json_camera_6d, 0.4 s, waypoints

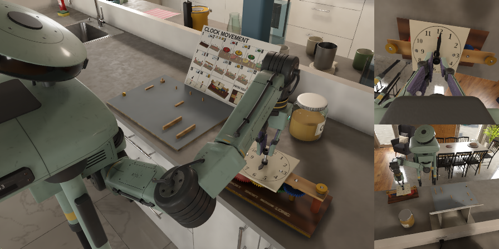R 224 66 814, 4 80 60, 83 31 -47, 16. Base. Camera 719, -5 -80 -60
{"arm": {"position": [0.224, 0.066, 0.814], "rotation": [0.556, -0.519, 0.649, 0.830, 0.305, -0.467], "gripper": 0.016}, "base": [0.000, 0.000, 0.000]}

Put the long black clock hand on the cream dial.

{"arm": {"position": [0.224, 0.074, 0.821], "rotation": [0.557, -0.519, 0.649, 0.830, 0.306, -0.467], "gripper": 0.008}, "base": [0.000, 0.000, 0.000]}
